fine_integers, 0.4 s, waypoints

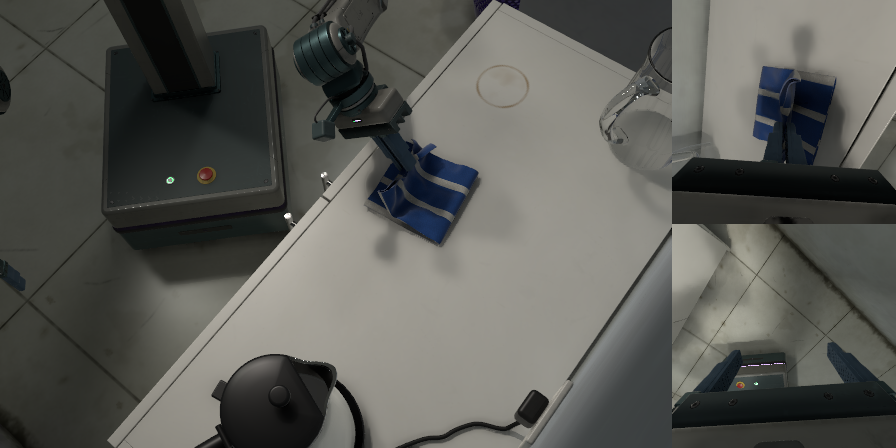R 599 -240 699, 0 0 -100, 0 -100 0, 110. L 551 484 850, 45 45 -77, -40 -67 -63, 4. Camera 1101 413 1839, -42 -4 -91, 10 99 -9
59942,-23968,69906,31396,-1,-34,11000,55137,48368,84967,-23867,7278,-4215,372

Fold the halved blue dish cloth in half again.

59906,-23954,69963,31394,-6,-28,11000,54636,47413,82767,-23433,7105,-4309,17
